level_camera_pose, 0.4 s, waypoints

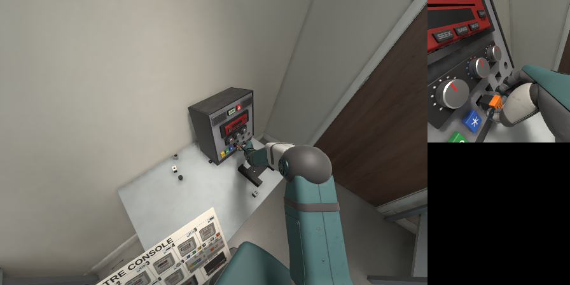R 156 690 585, -54 68 49, 69 3 72, 18, tips 15 31 124, 21 63 125, 3 64 125. Base. Head 42 48. Camera 790, 0 74 67, 100 0 0
R539672396446568549569503572018t500500500i500500500m500500500 B500500500 E500500

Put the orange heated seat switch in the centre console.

R538673397445566551569502572003t501518494i499489496m501492497
